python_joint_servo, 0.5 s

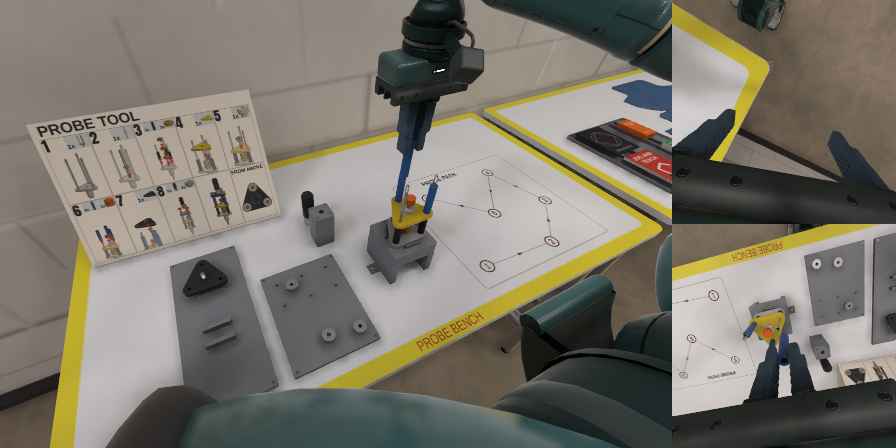R joints 110 64 -91 108 103 -103 46, 415 -307 1115, 0 0 -100, 1 100 0, 13. L joints 92 96 -98 136 -94 86 -123, 278 360 967, 0 -1 -100, -29 96 -1, 110. Torso joints 425. Base. Head -26 46. Camera 102 -35 1355, 63 -30 -72, -43 -90 0
right.servo_j([1.914, 1.119, -1.595, 1.879, 1.805, -1.792, 0.795])
right.gripper.move(0.013)
left.servo_j([1.608, 1.679, -1.710, 2.377, -1.644, 1.499, -2.147])
left.gripper.move(0.110)
torso.move(0.425)
base.move(0.000, 0.000, 0.000)
head.move(-0.450, 0.798)

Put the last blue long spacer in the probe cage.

right.servo_j([1.885, 1.160, -1.604, 1.902, 1.775, -1.772, 0.771])
right.gripper.move(0.000)
left.servo_j([1.608, 1.679, -1.710, 2.377, -1.644, 1.499, -2.146])
